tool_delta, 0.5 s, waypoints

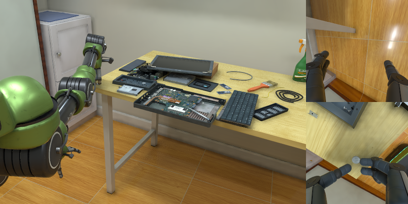R -260 551 1300, -1 100 6, 23 6 -97, 17, tips 0 -20 129, 12 14 130, -12 14 131. L -404 956 1175, 22 88 42, -41 48 -78, 126, tips 0 75 145, 12 -74 147, -12 -74 147. Camera 1314, 1 45 89, 100 -3 0

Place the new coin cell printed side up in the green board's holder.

R500501502501500500496t500504500i500501501m500500500 L500500500500500500500
